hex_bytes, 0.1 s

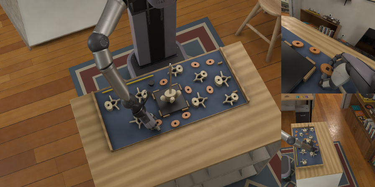R -42 1682 646, 42 89 19, 41 0 -91, 16, tips 14 20 90, 14 61 91, 5 37 62, -9 34 56. Base. Camera 2475, -7 90 43, 100 7 0

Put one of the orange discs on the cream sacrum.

7FE8057F8800800800FFF80584A7E580B7C07DD8008007F4800800800800800800
